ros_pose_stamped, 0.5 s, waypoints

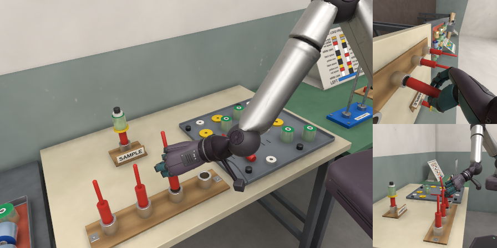R 275 552 133, 79 27 -55, -33 94 -1, 22, tips 15 27 124, 24 65 125, 6 64 125, -11 43 56, -22 42 51. Base. Camera -308 597 628, 83 -14 -53, -21 -97 -7
pose: {position: {x: 0.2745, y: 0.5525, z: 0.1334}, orientation: {x: -0.149, y: 0.869, z: 0.075, w: 0.466}}
gripper: {position: 0.0222}
thumb: {thumb_x: 0.0152, thumb_y: 0.0270, thumb_z: 0.1243}
index: {index_x: 0.0237, index_y: 0.0645, index_z: 0.1254}
middle: {middle_x: 0.0064, middle_y: 0.0639, middle_z: 0.1253}
ring: {ring_x: -0.0106, ring_y: 0.0428, ring_z: 0.0559}
little: {little_x: -0.0219, little_y: 0.0416, little_z: 0.0511}
base: {forward: 0.0000, left: 0.0000, turn_left: 0.000}

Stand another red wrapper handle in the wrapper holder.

pose: {position: {x: 0.2615, y: 0.5492, z: 0.1054}, orientation: {x: -0.142, y: 0.821, z: 0.086, w: 0.546}}
gripper: {position: 0.0077}
thumb: {thumb_x: 0.0163, thumb_y: 0.0445, thumb_z: 0.1190}
index: {index_x: 0.0227, index_y: 0.0559, index_z: 0.1233}
middle: {middle_x: 0.0055, middle_y: 0.0567, middle_z: 0.1222}
ring: {ring_x: -0.0100, ring_y: 0.0423, ring_z: 0.0560}
little: {little_x: -0.0211, little_y: 0.0407, little_z: 0.0510}
base: {forward: 0.0003, left: -0.0004, turn_left: 0.000}
